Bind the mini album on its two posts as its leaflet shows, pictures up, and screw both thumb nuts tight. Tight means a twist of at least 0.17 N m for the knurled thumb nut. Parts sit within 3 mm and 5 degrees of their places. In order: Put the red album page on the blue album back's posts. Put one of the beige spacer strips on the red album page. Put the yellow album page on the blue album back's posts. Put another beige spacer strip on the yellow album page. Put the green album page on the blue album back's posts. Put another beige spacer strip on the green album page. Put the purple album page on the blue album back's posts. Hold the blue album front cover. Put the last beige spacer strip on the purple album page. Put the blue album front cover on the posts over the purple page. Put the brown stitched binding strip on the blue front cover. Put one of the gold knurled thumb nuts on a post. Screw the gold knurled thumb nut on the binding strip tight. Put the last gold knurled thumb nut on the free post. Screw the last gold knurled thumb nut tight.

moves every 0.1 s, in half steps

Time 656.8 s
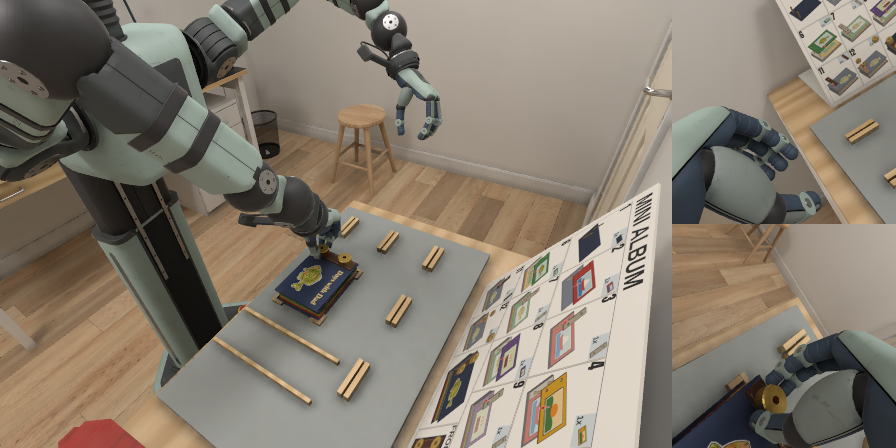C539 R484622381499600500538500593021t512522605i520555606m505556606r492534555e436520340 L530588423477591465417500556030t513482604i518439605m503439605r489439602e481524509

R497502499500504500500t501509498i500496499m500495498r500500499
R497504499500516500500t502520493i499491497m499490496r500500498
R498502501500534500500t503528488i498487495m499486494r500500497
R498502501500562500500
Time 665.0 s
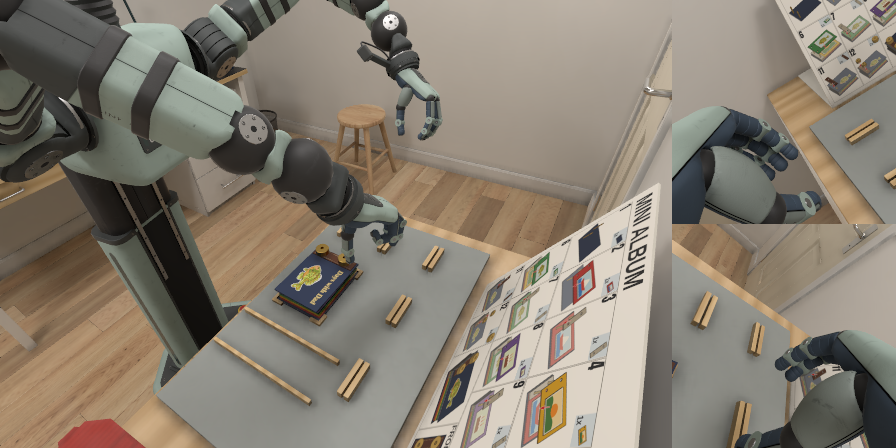C539 R506600355500600500586500551059t513503605i520575606m505575605r492534555e427511336 L530588423477591465417500556030t513482604i518439605m503439605r489439602e481524509

R516482474
R506490486
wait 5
R498498501
hold
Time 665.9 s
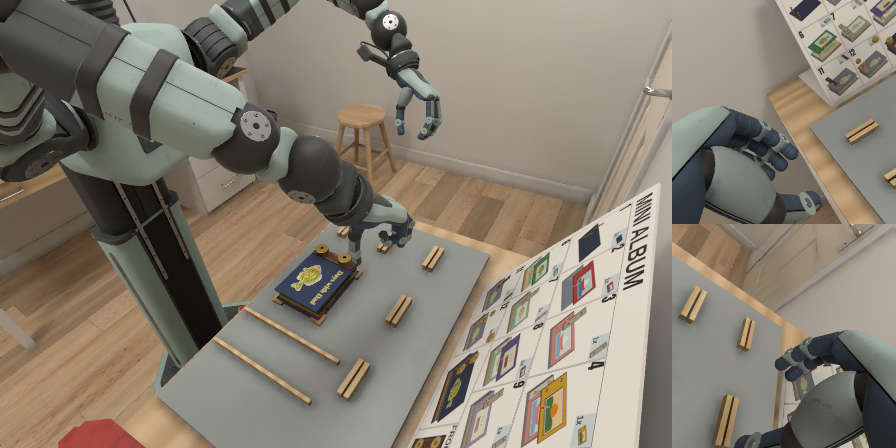C539 R508598353500600500586500551060t513503605i520575606m505575605r492534555e427512336 L530588423477591465417500556030t513482604i518439605m503439605r489439602e481524509

hold
hold
hold
hold
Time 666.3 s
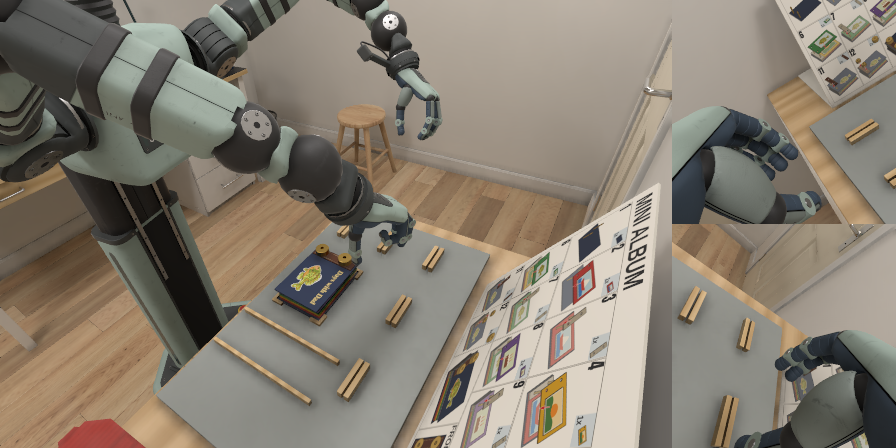C539 R508598353500600500586500551060t513503605i520575606m505575605r492534555e427512336 L530588423477591465417500556030t513482604i518439605m503439605r489439602e481524509

hold
hold
hold
hold
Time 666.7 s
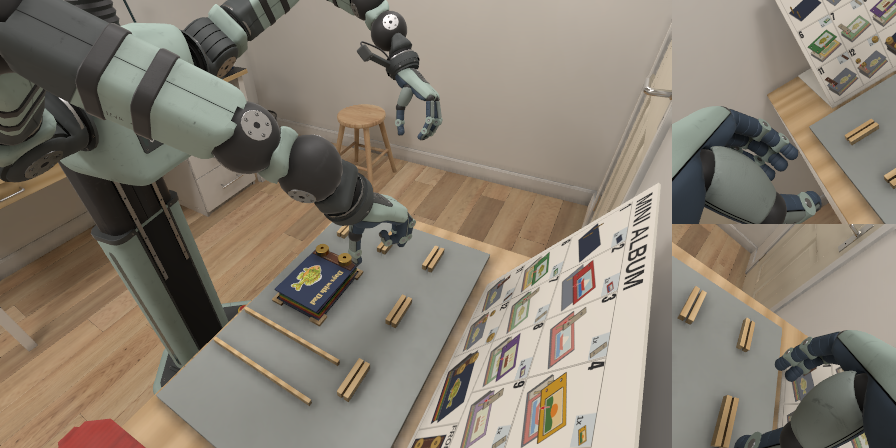C539 R508598353500600500586500551060t513503605i520575606m505575605r492534555e427512336 L530588423477591465417500556030t513482604i518439605m503439605r489439602e481524509

done
